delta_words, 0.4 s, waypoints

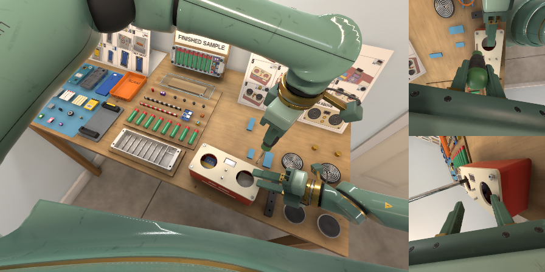R 155 533 187, -81 42 41, 37 91 -20, 49. L 156 369 234, -1 100 1, -69 0 -72, 29. Base. Camera 637, 0 85 53, 100 0 0

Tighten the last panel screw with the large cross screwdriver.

R down 4 tipaway 0 open 1 L right 28 down 18 near 14 ccw 5 close 9 B500500500
